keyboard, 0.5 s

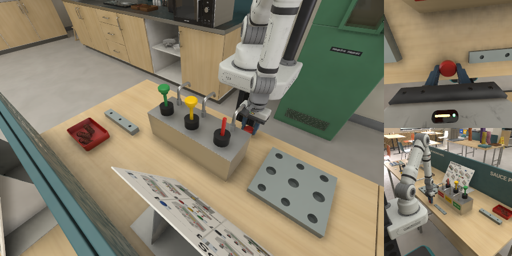R 238 529 530, 0 100 0, -78 0 63, 40. Base. Camera 556, -1 70 72, 100 2 0

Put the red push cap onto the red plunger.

> r84 w1 x10
